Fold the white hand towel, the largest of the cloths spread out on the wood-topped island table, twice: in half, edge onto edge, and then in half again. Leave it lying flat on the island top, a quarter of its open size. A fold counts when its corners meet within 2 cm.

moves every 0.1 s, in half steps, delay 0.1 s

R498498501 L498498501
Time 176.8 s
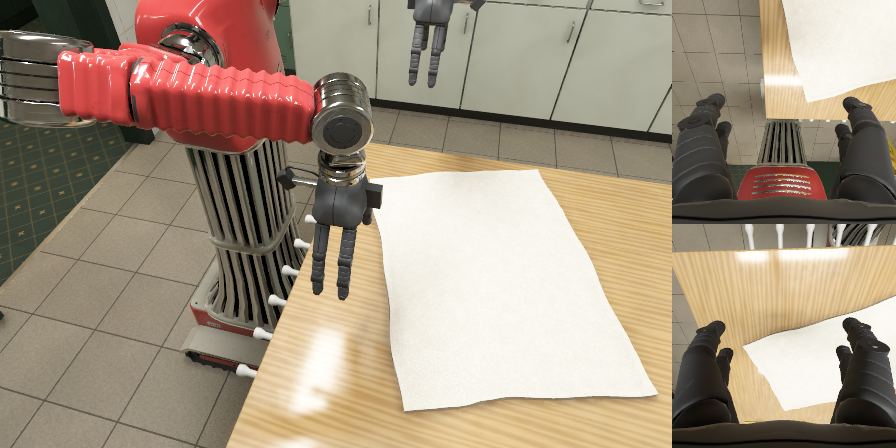C546 R501636368500600500527500596126t518426647i518574647m482574647r482426647e420565370 L545618477500600500473500404126t518574647i518426647m482426647r482574647e537571558

R497498500
R495496496
R493496490
R490496485499498498500
R485496479
R480494475500498497500
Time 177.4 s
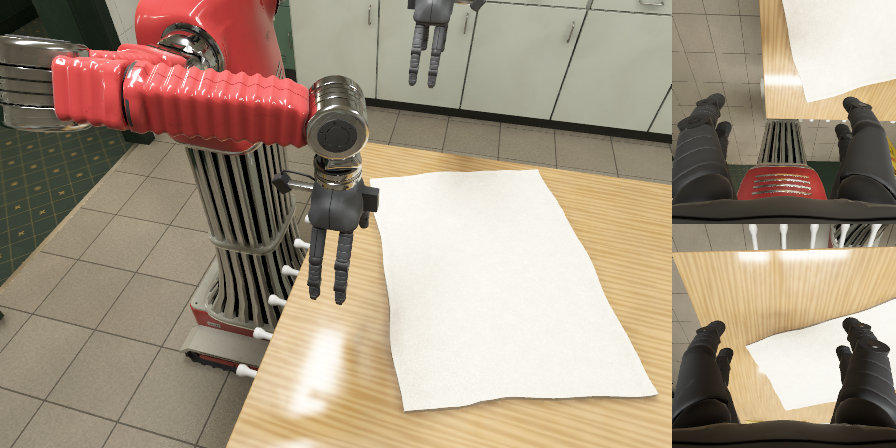C546 R499635364501600500526500597126t518426647i518574647m482574647r482426647e417566370 L545618477500600500473500404126t518574647i518426647m482426647r482574647e537571558

R475496469499498496500
R473498465499496496500 L497496500
R472502464500496497500
R469504461500494497500
R469508461500494497500
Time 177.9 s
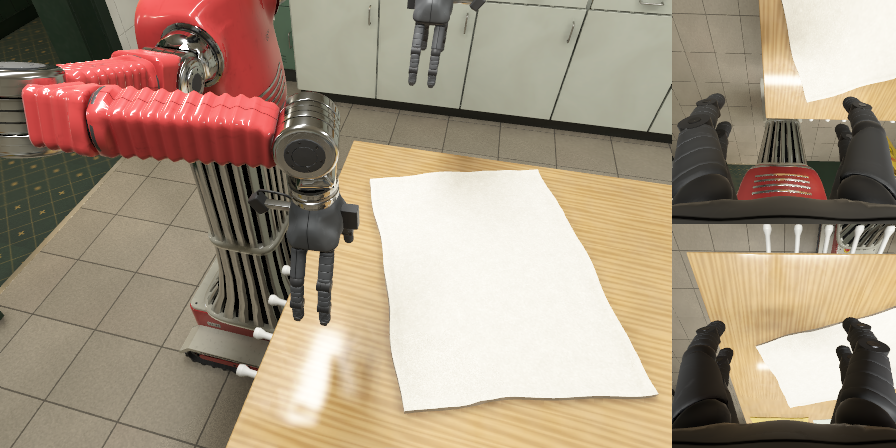C546 R492636355504600500523499597126t518426647i518574647m482574647r482426647e409574367 L545618477500600500473500404126t518574647i518426647m482426647r482574647e537571558

R469512463500492497500e475544489
R472516468502490499500e476550488
R476522470502488499500e481556487
R480526472502486499500e486556488
R485528479503482498500e492558489
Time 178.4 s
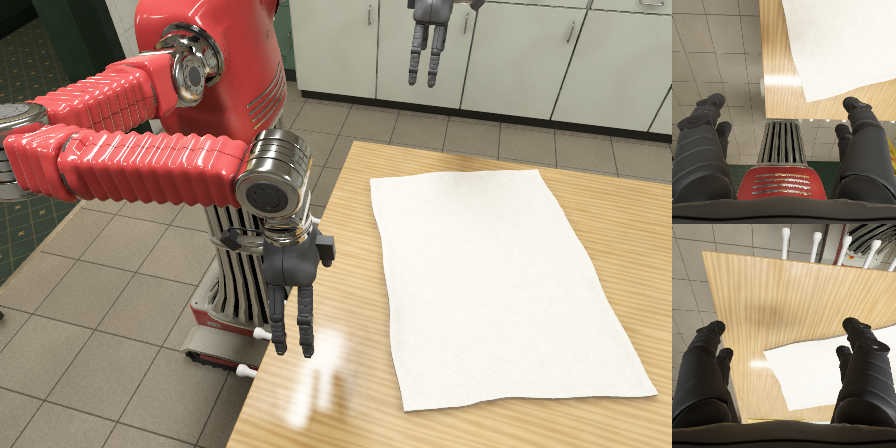C546 R486641347506600503513496599126t518426647i518574647m482574647r482426647e403587364 L545618477500600500473500404126t518574647i518426647m482426647r482574647e537570558

R491530484504480499500e497558490
R497532490503480500500e505562489
R507532493502478499500e516560488
R516530498502476499500e523558488
R522528504501474502500
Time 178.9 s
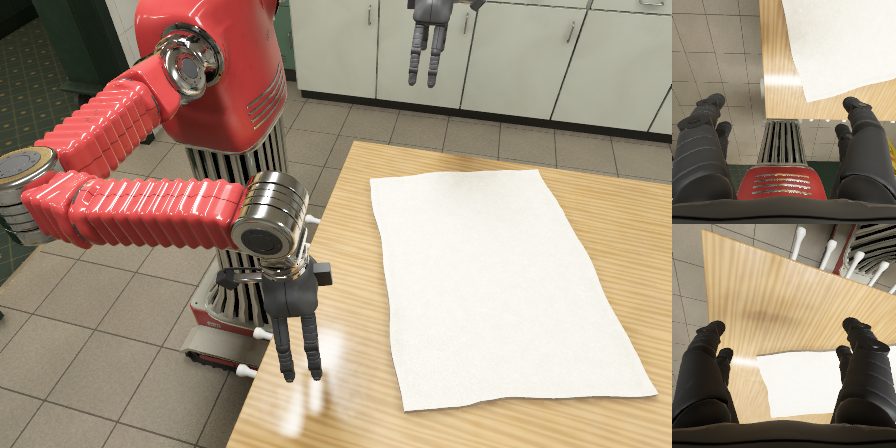C546 R487650344507600507493493600126t518426647i518574647m482574647r482426647e405602362 L545618477500600500473500404126t518574647i518426647m482426647r482574647e537571558

R527524507500472500500e536552492
R531520509500472500500e537540493
R535514512497472500500e543532494
R540508515497472500500e548528495
R540504515496472501500e549522497
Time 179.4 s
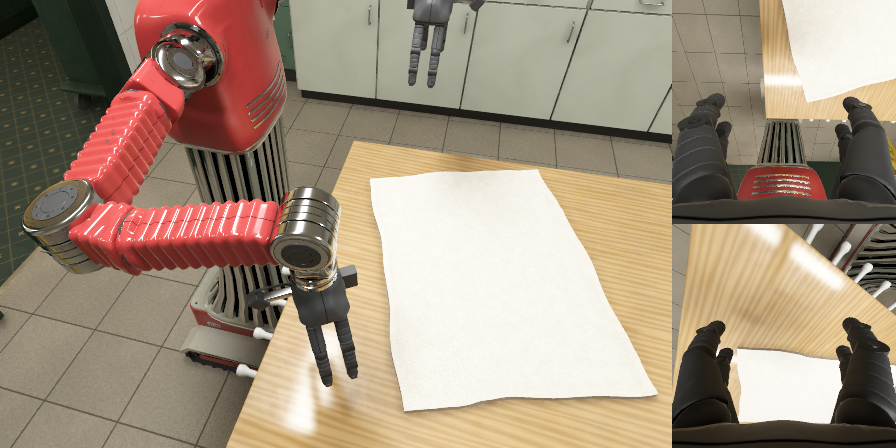C546 R496655346504600508468494595126t518426647i518574647m482574647r482426647e415613360 L545618477500600500473500404126t518574647i518426647m482426647r482574647e537571558

R540500515496474501500e550520498
R539496516496476501500e544516500
R536492516494476502500e543512501
R535488514494478502500e543504501
R531488512494482502500e536500502
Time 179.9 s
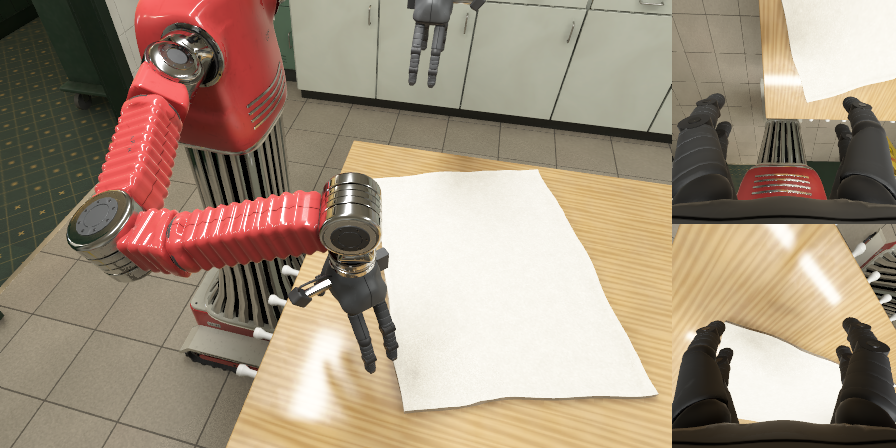C546 R506655350501600504448497585126t518426647i518574647m482574647r482426647e427617360 L545618477500600500473500404126t518574647i518426647m482426647r482574647e537570558

R525488511496484501500e528500502
R521488509496486501500e524500502
R517490507496490501500
R512492506497492500500
R505494504497496500500
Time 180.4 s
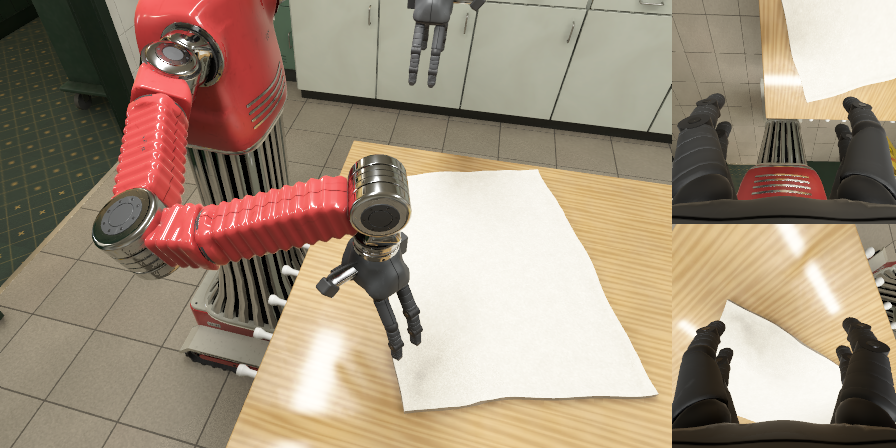C546 R512653352500600501438499579126t518426647i518574647m482574647r482426647e434617361 L545618477500600500473500404126t518574647i518426647m482426647r482574647e537570558

hold
R498496501
hold
hold
hold
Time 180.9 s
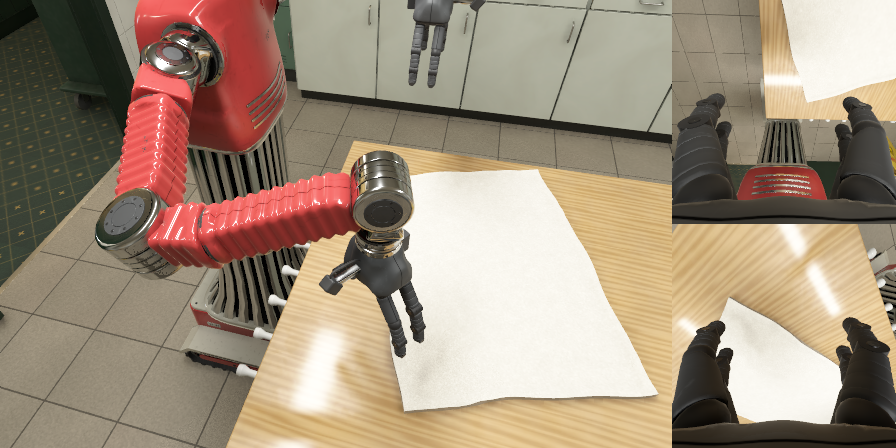C546 R512652352500600500438500578126t518426647i518574647m482574647r482426647e434617361 L545618477500600500473500404126t518574647i518426647m482426647r482574647e537570558

hold
hold
R497496502
hold
hold
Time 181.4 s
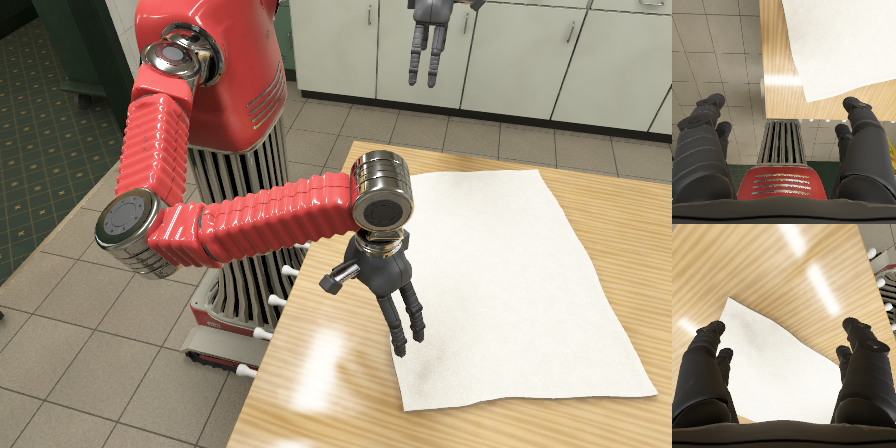C546 R512652353500600500438500578126t518426647i518574647m482574647r482426647e434617361 L545618477500600500473500404126t518574647i518426647m482426647r482574647e537570558

hold
R500496497500496500500t500503500i500497500m500498500r500503500 L496504498500492500500t500497500i500503500m500503500r500497500
R503498493500490500500t500506500i500494500m500494500r500506500 L491510494500484500500t500494500i500506500m500506500r500494500
R506500491500486500500t500509500i500491500m500491500r500509500 L485516489500474500500t500491500i500509500m500509500r500491500
R507502490500482500500t500510500i500490500m500490500r500510500 L482522486500466500500t500490500i500510500m500510500r500490500
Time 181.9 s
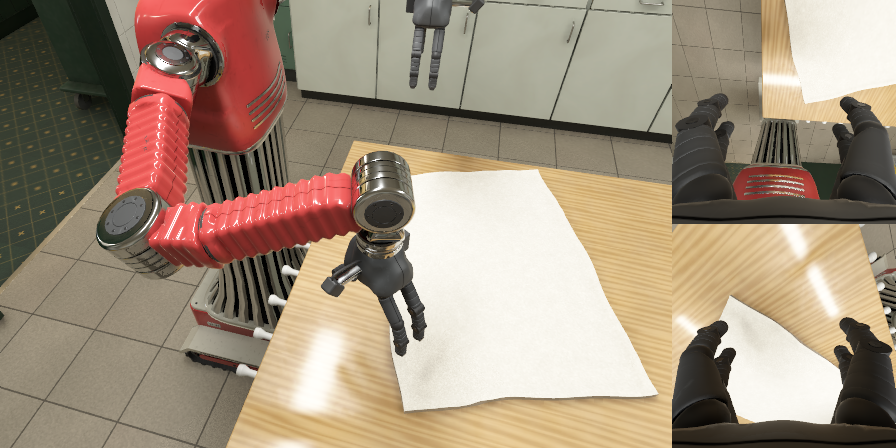C546 R513652351500600500433500575119t518432647i518567647m482568647r482433647e435617361 L544620476500600500484500401119t518568647i518432647m482432647r482568647e537571557

R508502487500480500500t500509500i500490500m500490500r500510500 L482524486500462500500t500491500i500511500m500511500r500489500
R508502487500480500500t500507500i500490500m500489500r500510500 L481524487500462500500t500493500i500511500m500511500r500489500
R508500487499480498500t500505500i500489500m500489500r500511500 L481524487500464500500t500494500i500511500m500511500r500489500
R508500487499480498500t500505500i500489500m500489500r500511500 L480524485500462500500t500495500i500511500m500511500r500489500
R506502488500480500500t500506500i500489500m500489500r500511500 L480524485500462500500t500494500i500511500m500511500r500489500
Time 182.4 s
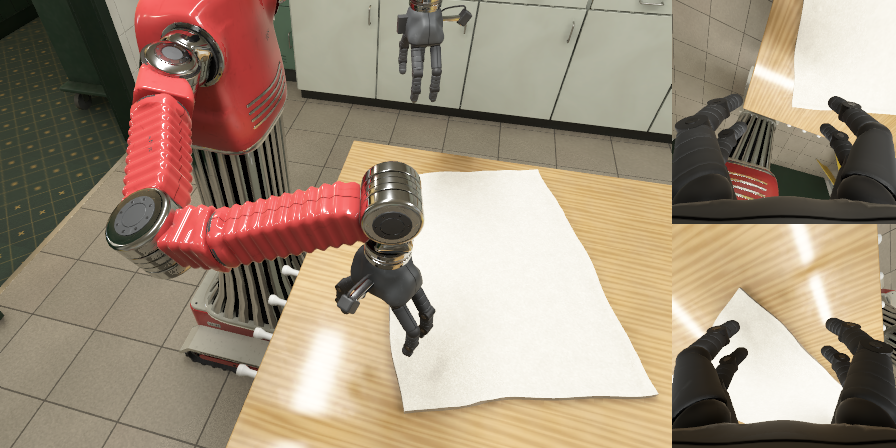C546 R515653348500600500421500561091t518444647i518551647m482551647r482449647e438618361 L539627472500600500518500402090t518555647i518449647m482449647r482551647e536571554

R507502490500480500500t500507500i500489500m500489500r500511500 L480524485500462500500t500493500i500511500m500511500r500489500
R507502490500480500500t500508500i500489500m500489500r500511500 L482524486500464500500t500492500i500511500m500511500r500489500
R506502488500480500500t500509500i500489500m500489500r500511500 L482524486499464498500t500491500i500512500m500512500r500488500
R506504488500480500500t500509500i500495500m500495500r500505500 L481524487499462498500t500491500i500505500m500505500r500495500
R506504491499480498500t500509500i500495500m500495500r500505500 L481524487500462500500t500491500i500505500m500505500r500495500
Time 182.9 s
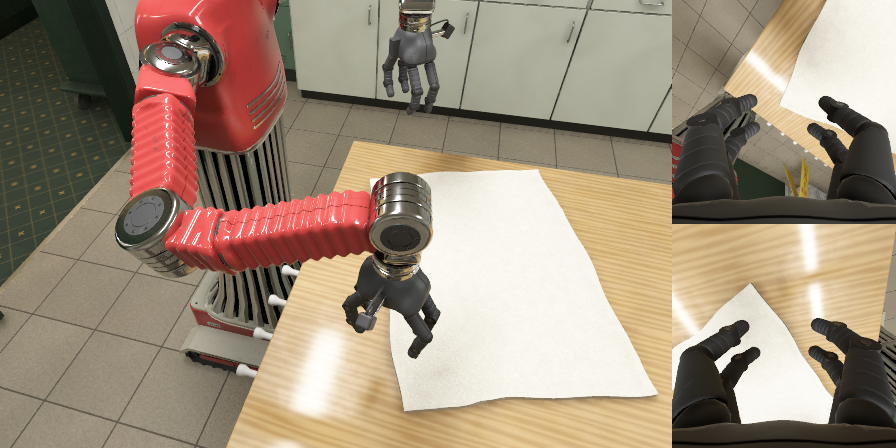C546 R517655345500600500411499546064t518457647i518536647m482536647r482464647e441618362 L535634468500600500550500413062t518543647i518465647m482465647r482535647e536571550

R506502491499480498500t500509500i500496500m500496500r500504500 L482524486500462500500t500491500i500503500m500503500r500497500e494496482
R506502491500480500500t500505500 L482524486500462500500t500495500e492492481
R506502491500480500500t500505500 L482522486500464500500t500495500e494496485
R506504491500480500500t500503499i500495499m500495499r500505499 L483522487500464500500t500497499i500506499m500506499r500494499
R506504491499480498500t500508498i500488497m500489497r500512497 L483522490500462500500t500492498i500512497m500512497r500488497
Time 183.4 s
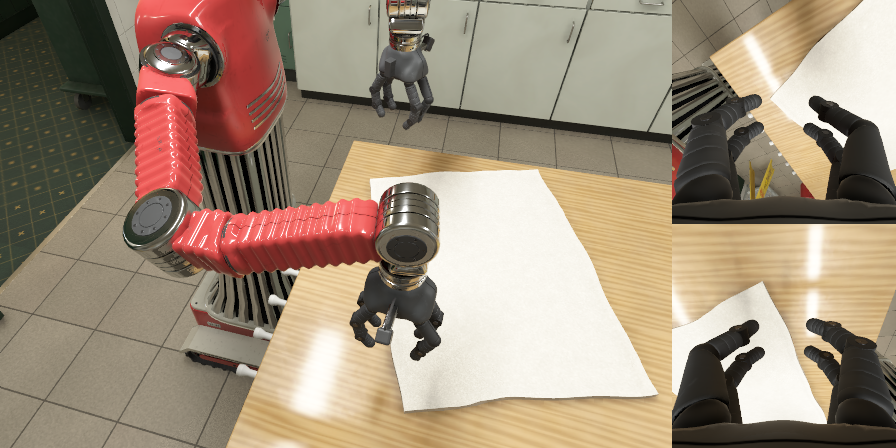C546 R519656342500600500404500528050t518466647i518532647m482532647r482468647e443618362 L530641464500600500576500435049t518533647i518468647m482468647r482532647e534570545

R506504491499480498500t500501500i500499500m500499500r500501500 L485522489500462500500t500499500i500501500m500501500r500499500
R504504492500480500500i500504501m500504501r500496501 L485522489500462500500i500496501m500496501r500504501
R504504492500480500500t500498501m500506501 L485522489500464500500
R504504492500480500500 L486522491500462500500
R504504492500480500500i500501500r500499500 L486522491500462500500
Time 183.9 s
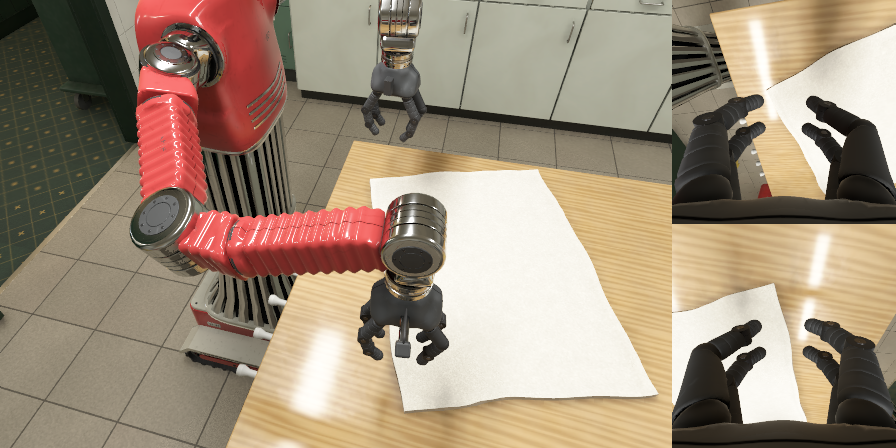C546 R521658340500600500401500510048t518468647i518532647m482532647r482468647e445619363 L527648461500600501594500465047t518532647i518469647m482469647r482531647e533571541

R503504493500480500500 L487520492499464498500
R504506492500482500500 L489520491499464498500
R509514489499486498500 L489520491500462500500
R511524485499490498500 L487524489500464500500
R512536482500494500500 L482544486500474500500
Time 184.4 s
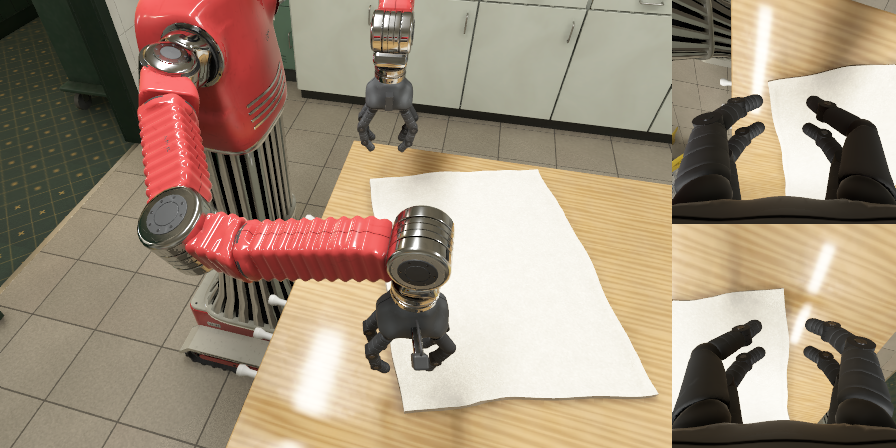C546 R523662337500600500400500496048t518468647i518532647m482532646r482468647e447619364 L524654459500600501600500498048t518532647i518468647m482468647r482532647e532571536

R512544482 L476566483500486500500
R508544487 L480574485500494500500
R503540493 L485570489
R499528498 L491554494
R498518501 L494538499
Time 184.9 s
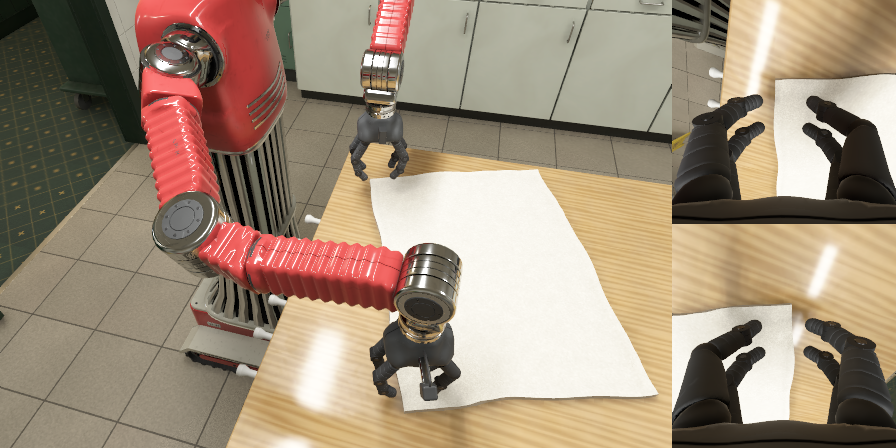C546 R525673334500600501400500495048t518468647i518532647m482532646r482468647e450623365 L520672455500600501600500505048t518532647i518468647m482468647r482532647e532579529

R498508501 L498520501
hold
hold
hold
hold
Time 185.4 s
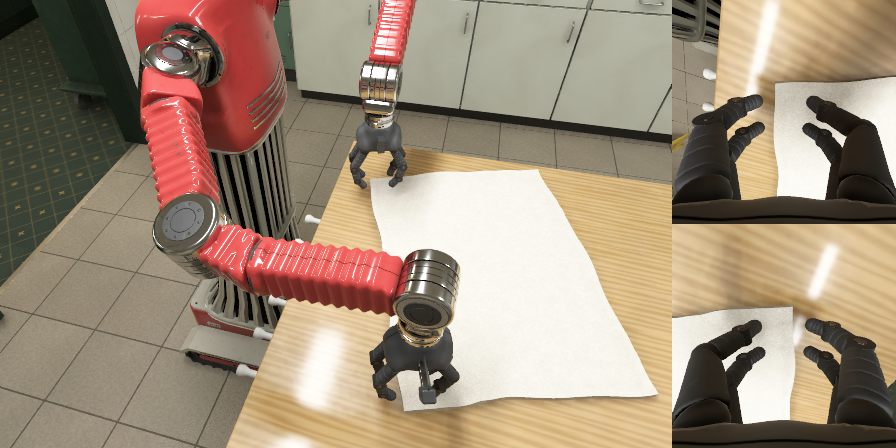C546 R525674334500600500400500495048t518468647i518532647m482532646r482468647e450623365 L520675455500600501600500505048t518532647i518468647m482468647r482532647e532581528

L498496501
L498494501
hold
hold
hold
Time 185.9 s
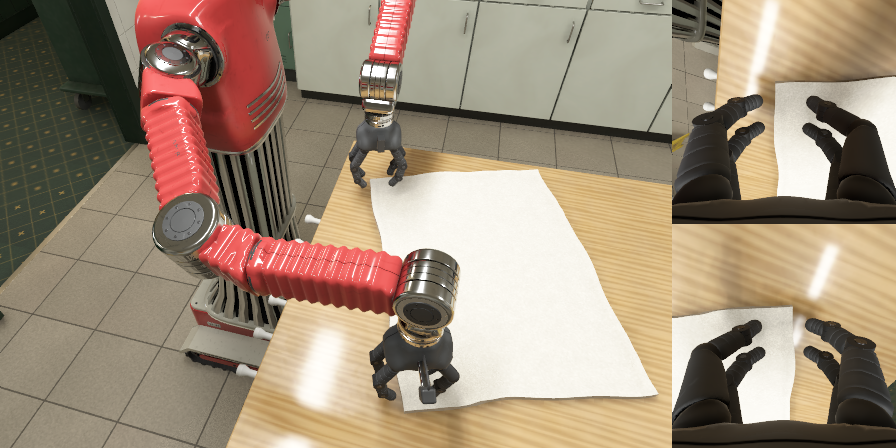C546 R525674334500600500400500495048t518468647i518532647m482532646r482468647e450623365 L520674455500600501600500505048t518532647i518468647m482468647r482532647e532580528

R498504501 L498504501
R500518503 L498518501498500501500
R500530503 L498528501
R498534501 L498532501
R498526501 L497526500
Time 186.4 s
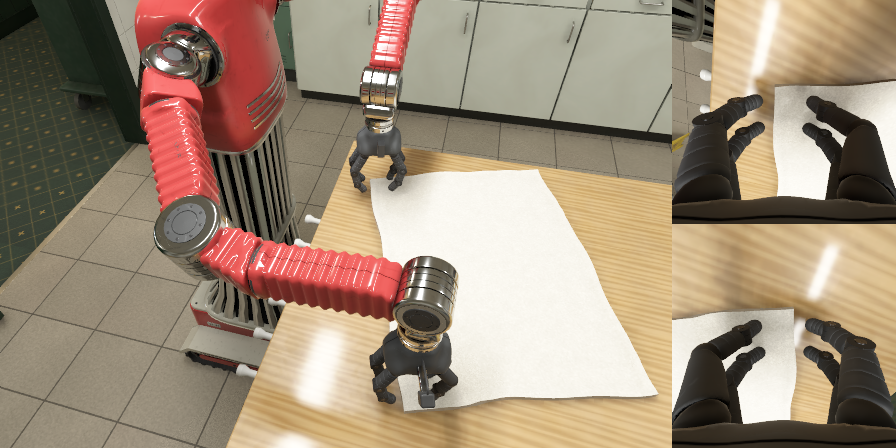C546 R526680334500600500400500495048t518468647i518532647m482532646r482468647e450625365 L520680455499600500600501505048t518532647i518468647m482468647r482532647e533584528

R498512501 L497514500
R497506500
L498504501500500500500
hold
Rt500499500r500499500
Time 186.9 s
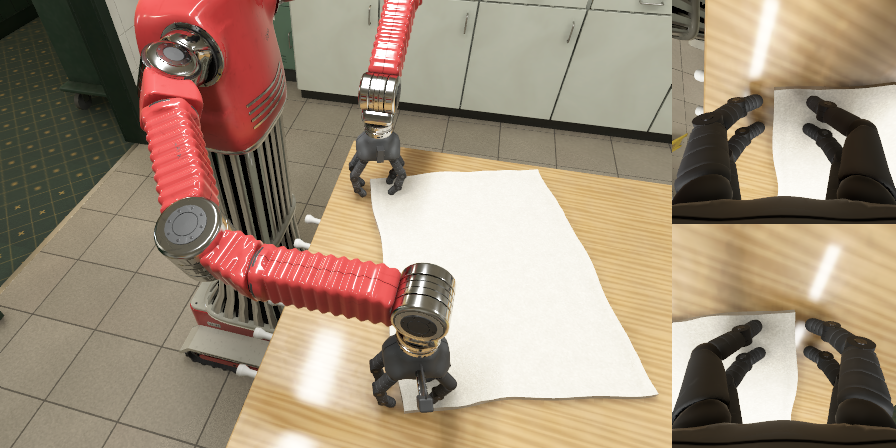C546 R526681334501600500400501495047t518469647i518532647m482532646r482468646e449626365 L520681455501600499600500505048t518532647i518468647m482468647r482532646e533584527

hold
Rt500503500i500496500m500497500r500503500 Lt500496500i500504500m500504500r500497500
Rt500505500i500494499m500495500r500504500 Lt500495500i500506500m500505500r500495500
Lt500495500m500505500
Rt500505500i500495500m500495500r500504501 Lt500495500i500506500m500506500r500495500
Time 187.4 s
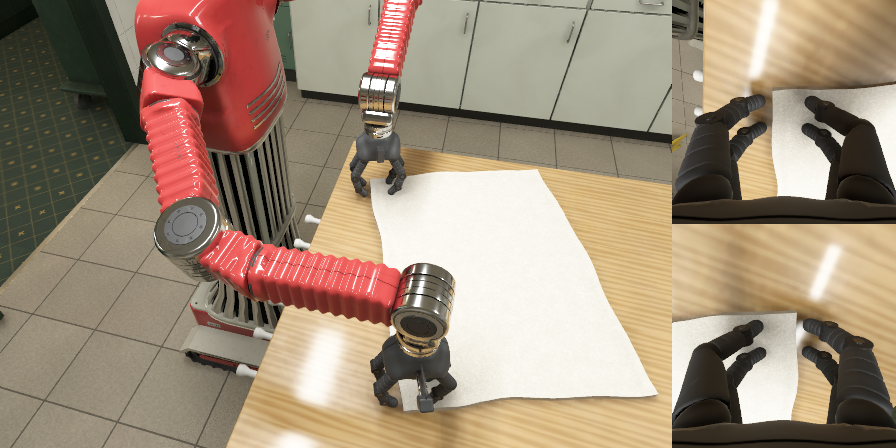C546 R526681334501600500400501495040t518471646i518527646m482528646r482470646e449626365 L520681455501600499600499505040t518529647i518473647m482472647r482529646e533584527

Rt500505500i500496500m500495500r500504500 Lt500495500i500506500m500506500r500495500
Ri500496500m500495500r500504500 Lt500495500i500506500m500506500
Rt500505500i500495500m500495500r500505500 Lt500495500i500506500m500506500r500496500
Rt500505500m500495500 Lt500495500i500506500m500506500r500496500
Rt500505500i500496500m500495500r500504500 Lt500495500i500506500m500506500r500496501
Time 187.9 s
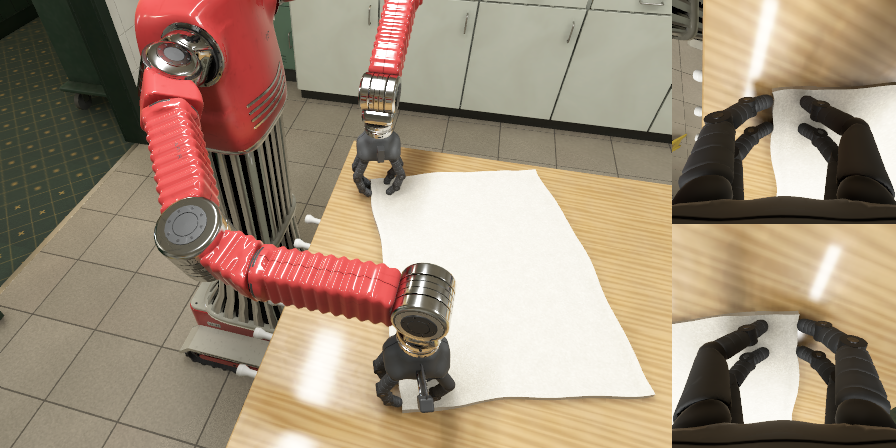C546 R526681334501600500400501495029t518477647i518521646m482521646r482474646e449626365 L520681455501600500600499505026t518524647i518481647m482481647r482525646e533584527

R496506501500500503500t500505500i500495500m500495500r500504500 Lt500495500i500506500m500506500r500496501
Rt500505500m500495500r500504500 Lt500495500i500506500m500506500r500495500
Rt500505500i500495500m500495500r500504500 Lt500494500i500506500m500506500r500495500
R494504499t500505500i500495500m500495500r500504500 Lt500494500i500506500m500506500r500494500
Rt500505500i500495500m500495500r500504501 Lt500494500i500506500m500506500r500495500
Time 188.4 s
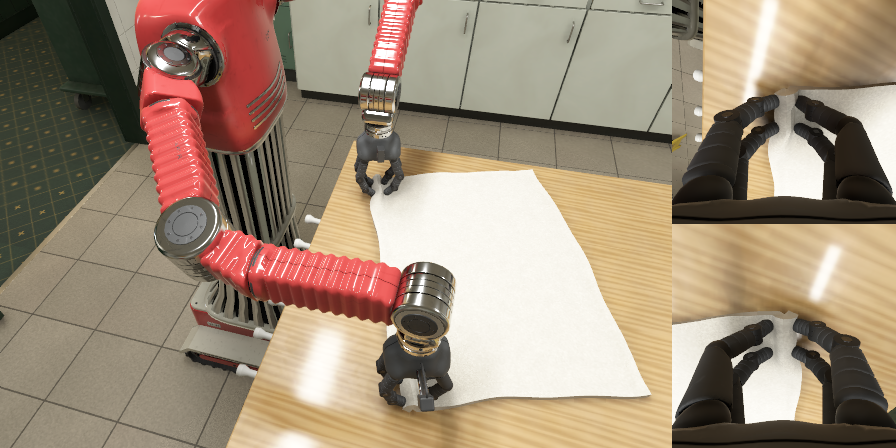C546 R526681335501600500400501495017t518482647i518515646m482514647r482479646e449626365 L520681455501600500600499505011t518517647i518490647m482489647r482519647e533584527

Rt500505500i500495500m500495500r500504501 Lt500494500i500506500m500506500r500495500
Rt500505500i500495500m500495500r500504500 Lt500494499i500506499m500506499r500495500
Rt500505500i500495500m500495500r500505500 L496502501t500499499i500507499m500507499r500495500
Rt500505500i500495500m500495500r500505500 Li500507499m500507499r500495500
Rt500501500i500494500m500495500r500505500 Lm500506499r500494500
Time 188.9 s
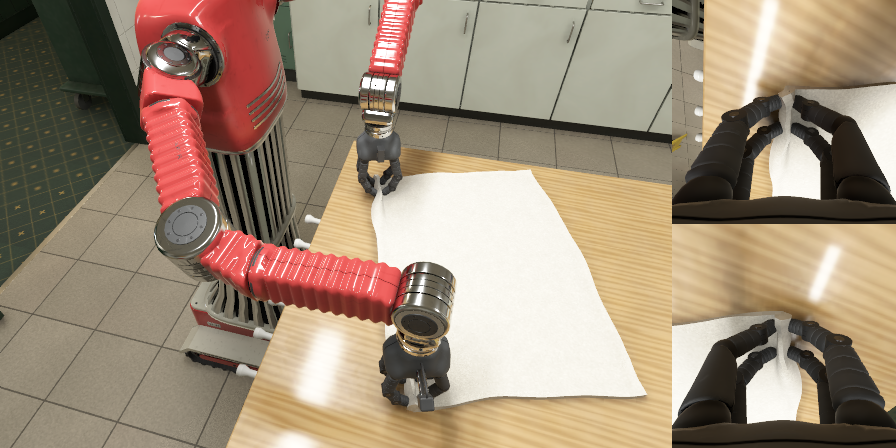C546 R526681335501600500400501495006t518487647i518509647m482508647r482484647e449626365 L520681455500600500600500505004t518515647i518495648m482495648r482516647e533584527

Ri500494499m500494500r500505500 L497504500t500491497i500511494m500511494r500489496
Ri500493499m500494499r500506500 Lt500478490i500528482m500528482r500471485
Ri500492499m500494499r500503500 Lt500468482i500540467m500541467r500458472
Rt500514494i500481490m500481490r500519492 L497502500t500466479i500543463m500543463r500455468
R497506500t500527486i500466476m500465476r500535479 Lt500467480r500456469
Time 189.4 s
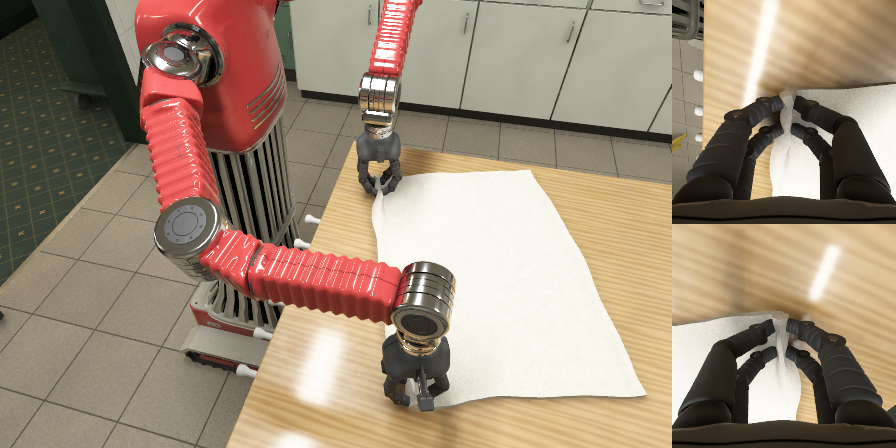C546 R526681335501600500400501495003t518486648i518505648m482505648r482485648e449626365 L520681455500600500600500505001t518513646i518497647m482496647r482514646e533584527

Rt500536477i500456462m500456462r500546466 Li500542464m500542464
R497504500t500535478i500457464r500545468 L496504501
Rm500457464
Rt500534479
L498502501
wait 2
R483490507500502500500 L493488507
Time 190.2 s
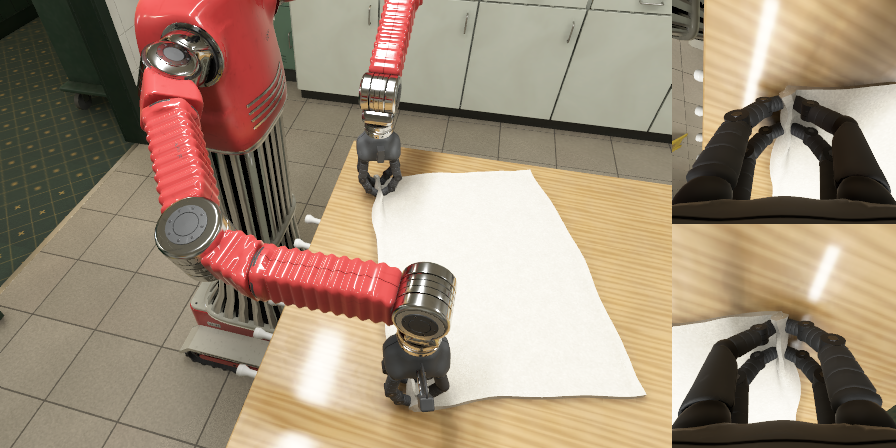C546 R526681335501600500400501495001t518488647i518505647m482504647r482486646e450626365 L520681455500600500600500505001t518513646i518497646m482497647r482514646e533584527

R466474514500506500500 L486472515500504500500
R448452523500508500500 L480450524500508500500
R435434532501510502500 L476436532500510500500
R430428536501512502500 L476430535501510502500
R428428534501512502500 L475430533501510502500
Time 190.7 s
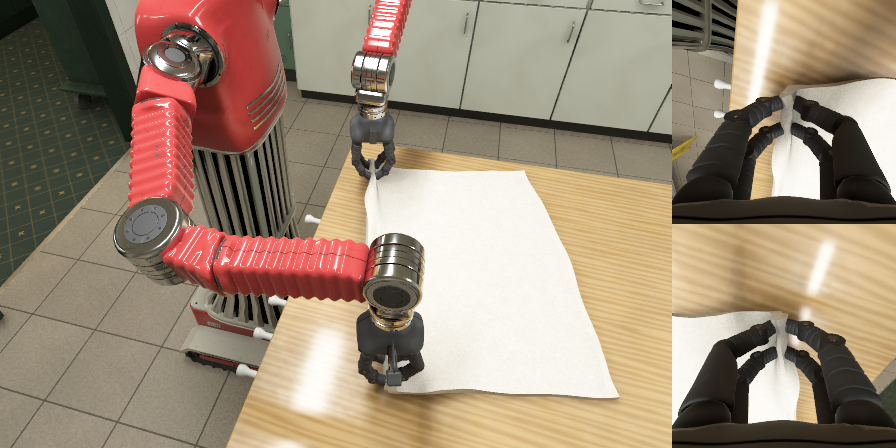C546 R513669341500600500400500502001t518488647i518505647m482504647r482486646e433620361 L516669462500600500600500498001t519513646i518497646m482497647r482514646e533575534

R428432534501512502500 L475432533501512502500
R425432536501512502500 L471434535500512500500
R423438540501512502500 L471442538502512499500
R420446543503512500500 L469450539503512500500
R418458547503512500500 L468458538501512502500
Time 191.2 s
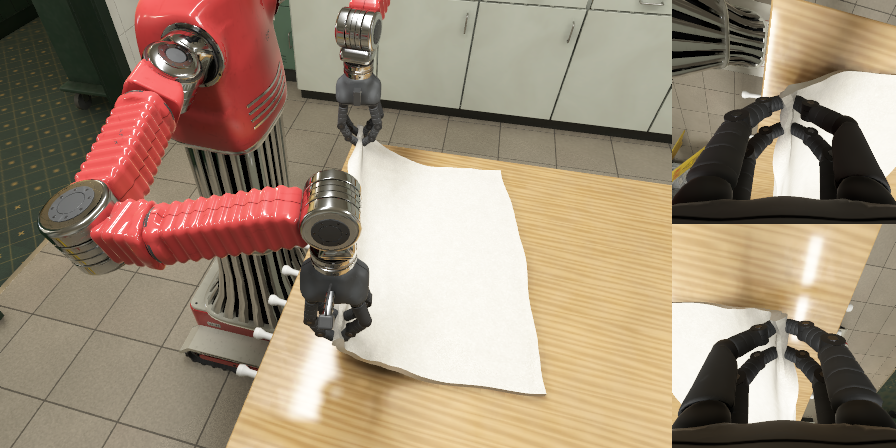C546 R493654351500600499401500513001t518488647i518505647m482504647r482486646e413610360 L508653471500600500599500488001t519513646i518497646m482497647r482514646e532565544

R415464549501512502500 L468464538500512500500
R412466553501514502500 L468468541500512500500
R416466551503514500500 L471468538501512502500
R434460545503512500500 L486460535501512502500
R464452536502512499500 L507452527500512500500
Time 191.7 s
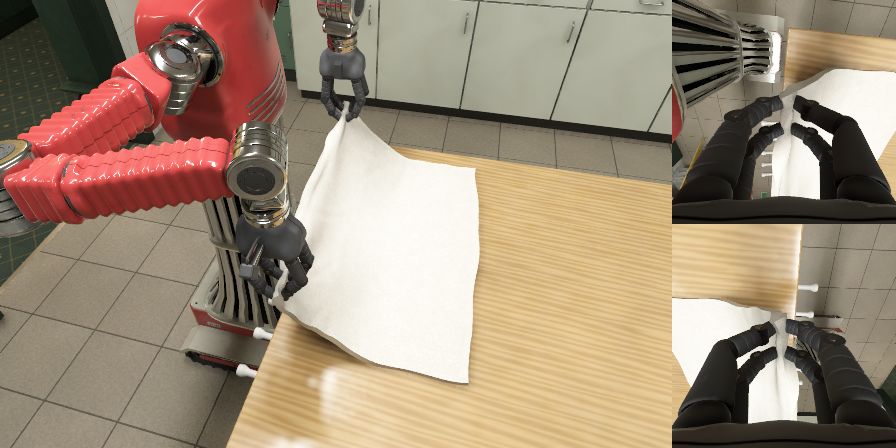C546 R473645363500600500403500523001t517488647i518505647m482504647r482486646e392596366 L501645481499600500597501477000t519513646i518497646m482497647r482514646e531560553

R517460513 L543462508
R565482488 L575484488
R589516473 L590516475
R587544474 L589542473e519536486
R579556480 L579558480
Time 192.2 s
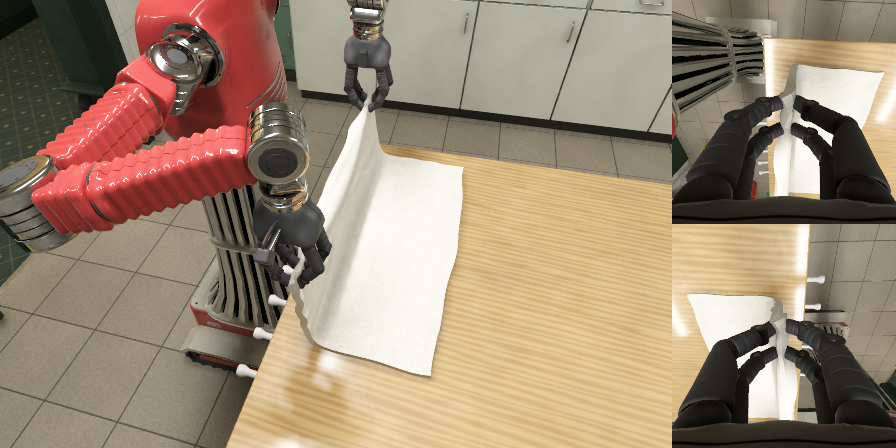C546 R487645362500600501404499526001t517488647i518505647m482504647r482486646e408606361 L519644478499600500597501474000t519513646i518497646m482497647r482514646e534565557

R570556481 L570558481
R566554482 L564556483
R557546484 L557546484
R539534489e537518500 L541532488
R524522493 L524520493
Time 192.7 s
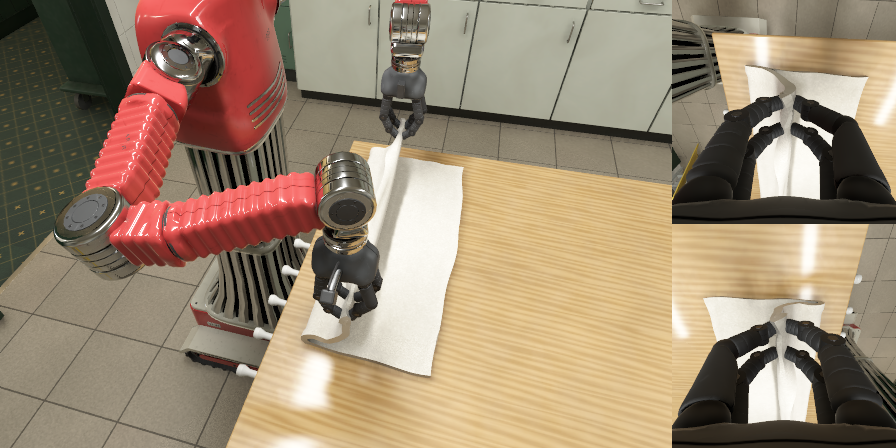C546 R503658357499600501404499526001t517488647i518505647m482504647r482486646e423616360 L535657474499600500597501474000t519513646i518497646m482497647r482514646e538575553

R512508496 L512510496
R504502499
hold
hold
L498496501
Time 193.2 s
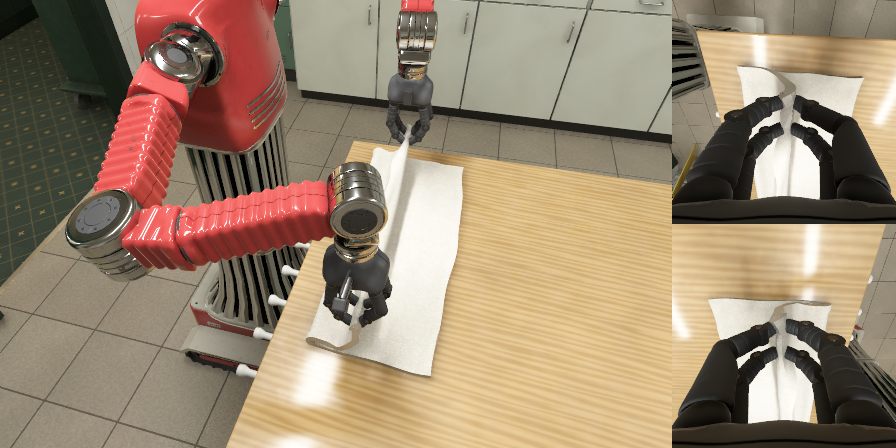C546 R505659357500600500404500526001t517488647i518505647m482504647r482486646e425617360 L537659474499600500597501474000t519513646i518497646m482497647r482514646e538577552

hold
hold
hold
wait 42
R506504498 L509504499500502500500
R516512496 L519514496
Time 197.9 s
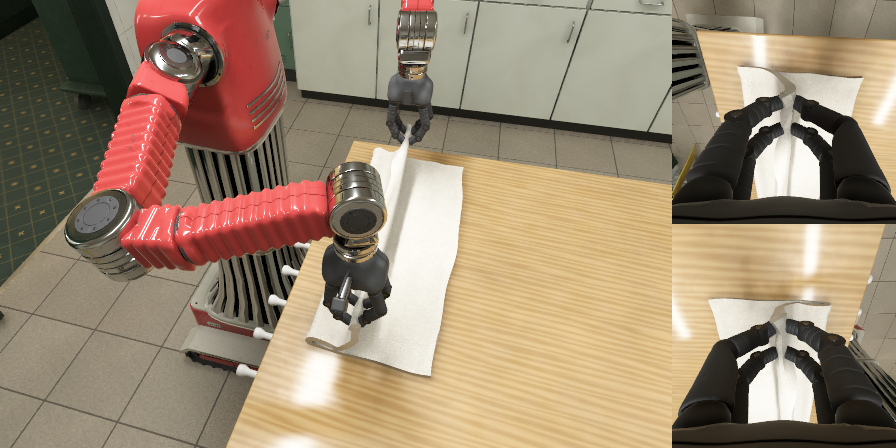C546 R505659357500600500404500527001t517488647i518505647m482504647r482487646e425617360 L537659474499600500597501474000t519513646i518497646m482497647r482514646e539577552

R531524492498502501500 L533524491
R539530489 L541530488500502497500
R542532487 L545534487
R541532488 L546532489499502498500
R542532490 L546532489
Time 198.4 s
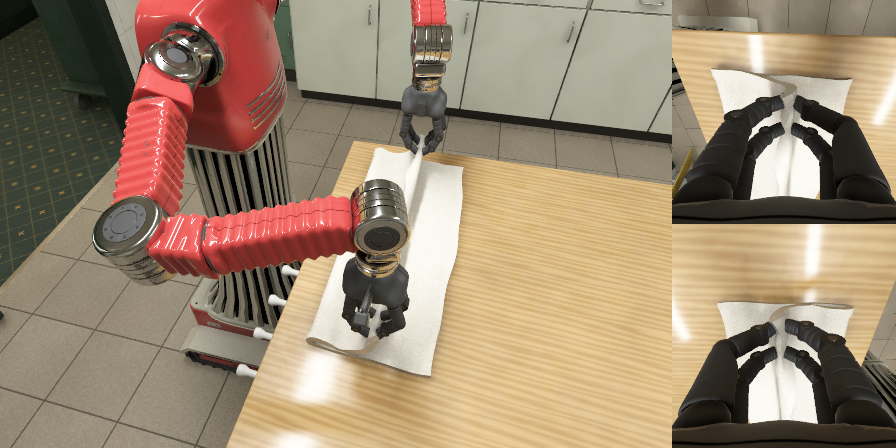C546 R514667354499600500404499527001t517488647i518505647m482504647r482487646e435622362 L547667471500600501596500473000t519513646i518497646m482497647r482514646e540584548

R542530490 L545532487
R539526489 L539528489
R532522489 L533522491
R523516494 L524516493
R515510497 L516510496
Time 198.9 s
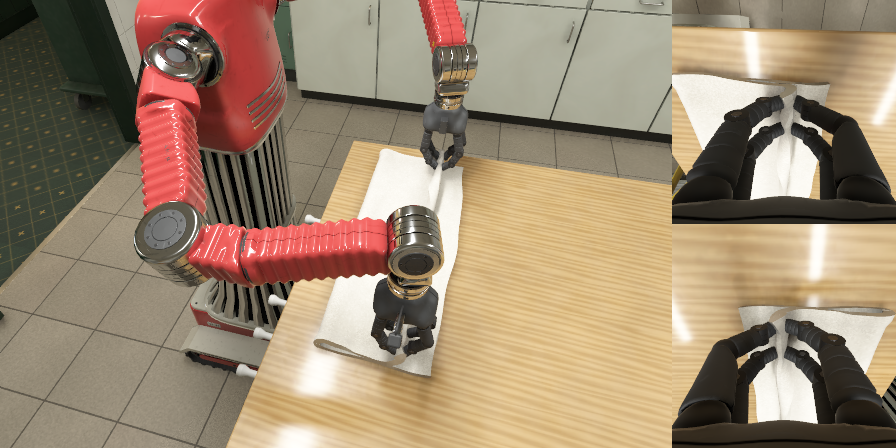C546 R524675351499600500404499527001t517488647i518505647m482504647r482487646e445626364 L558675468500600500596500473000t519513646i518497646m482497647r482514646e541592544

R508504497 L507504500
Ri500458466m500458465r500544470 Li500541465m500542465r500457470
R498496501t501524486i500469477m500469477r500534480 L498496501t499476487i500530477m500530477r500467480
Rt501506496i500494494m500495494r500512495 Lt499494496i500504494m500504494r500489494
Rt501492500i500514500m500516500r500494500 Lt500507500i500484500m500484500r500506500
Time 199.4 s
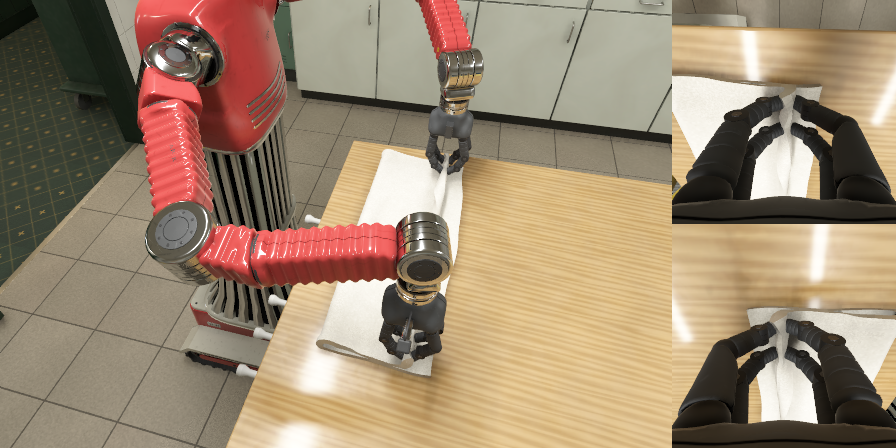C546 R526676351500600500404500527002t517488646i518506647m482504647r482487646e446627365 L560676468500600500596500473001t519513646i518496646m482496646r482514646e541592544

Rt501489501i500517500m500518500r500490501 Lt500510501i500482500m500482500r500510501
Rt501488501i500517500m500518500r500487501 Lt500512502i500481501m500482501r500512502
Rt500494500i500509500m500509500r500493500 Lt500505501i500491501m500491501r500507501
Rt500499500i500502500m500502500r500498500 Lt500501500i500498500m500498500r500502500
R498496501r500501500 Lt500499500i500502500r500499500
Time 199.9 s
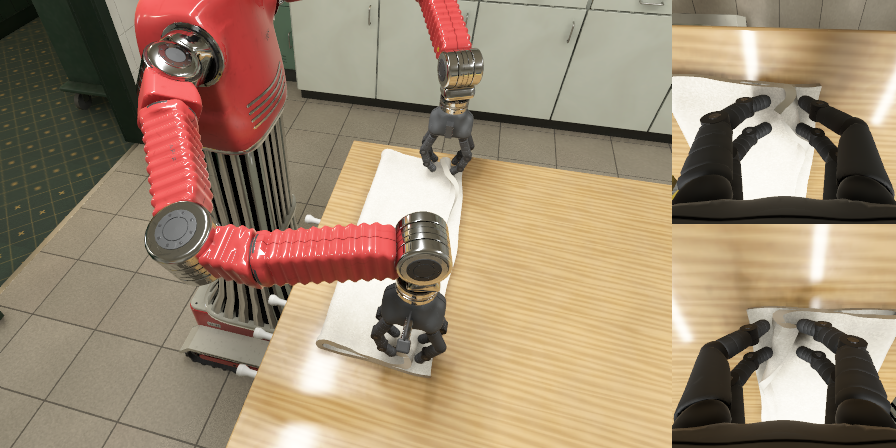C546 R526676351500600500404500527030t518477647i518523646m482523646r482477646e446627365 L560676467500600500596500472030t519523646i518477646m482477646r482523646e541592544

Lt500499500
Rt500499500i500501500m500501500r500499500 Lt500501500i500499500m500499500r500501500
hold
R502496499t500498500i500502500m500502500r500498500 L502496499t500502500i500498500m500498500r500502500
R514496495t500495500i500505500m500505500r500495500 L514496495t500505500i500495500m500495500r500505500
R527496493t500492500i500508500m500508500r500492500 L526496491t500508500i500492500m500492500r500508500
R535490490 L535490490
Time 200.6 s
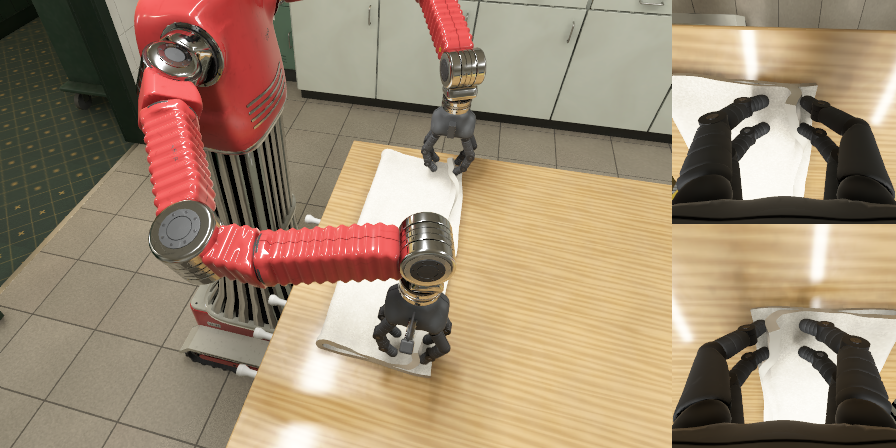C546 R529676350500600500404500527039t518472647i518527646m482528646r482473646e449627366 L562676467500600500596500473039t519528647i518473646m482472646r482527647e541593542

R533478491 L533478491
R521454495r500498500 L521454495
R506438505500504500500 L507438500500504500500
R498452546500516500500 L501452502500516500500
R495480585500528500500 L499480506502530499500
